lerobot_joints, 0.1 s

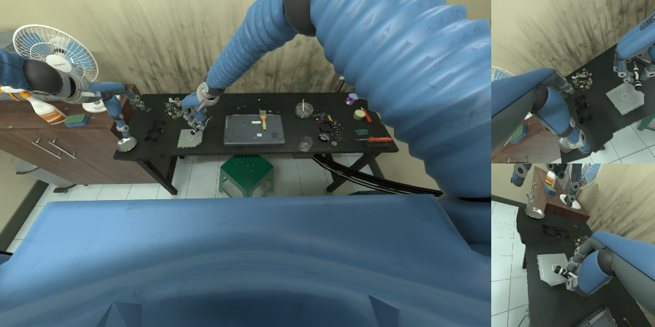R joints 105 -20 27 67 -19 -5 -12, 712 237 847, -1 2 -100, 63 77 1, 19, tips 27 51 198, 42 95 199, 11 96 199, -19 69 90. L joints 141 47 1 112 44 16 -89, 651 502 955, 0 0 -100, -100 0 0, 146, tips 26 11 198, 42 -161 200, 11 -161 200, -18 -64 106. Torso joints 337. Camera 89 7 1485, 51 -2 -86, -2 -100 1
{"right_j1.pos": 105.4, "right_j2.pos": -20.0, "right_j3.pos": 26.8, "right_j4.pos": 67.0, "right_j5.pos": -19.2, "right_j6.pos": -5.0, "right_j7.pos": -11.9, "right_grip.pos": 12, "right_thumb_x.pos": 27.1, "right_thumb_y.pos": 51.0, "right_thumb_z.pos": 197.9, "right_index_x.pos": 41.7, "right_index_y.pos": 95.2, "right_index_z.pos": 199.4, "right_middle_x.pos": 10.6, "right_middle_y.pos": 95.7, "right_middle_z.pos": 199.4, "right_ring_x.pos": -18.6, "right_ring_y.pos": 68.8, "right_ring_z.pos": 89.8, "left_j1.pos": 141.3, "left_j2.pos": 47.0, "left_j3.pos": 1.0, "left_j4.pos": 111.5, "left_j5.pos": 44.1, "left_j6.pos": 16.2, "left_j7.pos": -89.0, "left_grip.pos": 95, "left_thumb_x.pos": 26.3, "left_thumb_y.pos": 10.6, "left_thumb_z.pos": 198.3, "left_index_x.pos": 42.2, "left_index_y.pos": -161.1, "left_index_z.pos": 200.0, "left_middle_x.pos": 10.9, "left_middle_y.pos": -160.9, "left_middle_z.pos": 199.8, "left_ring_x.pos": -18.4, "left_ring_y.pos": -64.5, "left_ring_z.pos": 106.0, "t1.pos": 337.2}

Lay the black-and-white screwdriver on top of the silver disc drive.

{"right_j1.pos": 106.0, "right_j2.pos": -23.2, "right_j3.pos": 24.5, "right_j4.pos": 66.1, "right_j5.pos": -17.8, "right_j6.pos": -4.3, "right_j7.pos": -8.5, "right_grip.pos": 2, "right_thumb_x.pos": 28.3, "right_thumb_y.pos": 63.0, "right_thumb_z.pos": 194.9, "right_index_x.pos": 40.5, "right_index_y.pos": 88.7, "right_index_z.pos": 197.3, "right_middle_x.pos": 10.8, "right_middle_y.pos": 91.9, "right_middle_z.pos": 197.1, "right_ring_x.pos": -18.7, "right_ring_y.pos": 68.9, "right_ring_z.pos": 90.1, "left_j1.pos": 141.3, "left_j2.pos": 47.0, "left_j3.pos": 1.1, "left_j4.pos": 111.5, "left_j5.pos": 44.0, "left_j6.pos": 16.2, "left_j7.pos": -89.0, "left_grip.pos": 95, "left_thumb_x.pos": 26.4, "left_thumb_y.pos": 10.4, "left_thumb_z.pos": 198.4, "left_index_x.pos": 42.2, "left_index_y.pos": -161.0, "left_index_z.pos": 200.0, "left_middle_x.pos": 10.9, "left_middle_y.pos": -161.1, "left_middle_z.pos": 199.8, "left_ring_x.pos": -18.3, "left_ring_y.pos": -64.5, "left_ring_z.pos": 106.1, "t1.pos": 337.3}
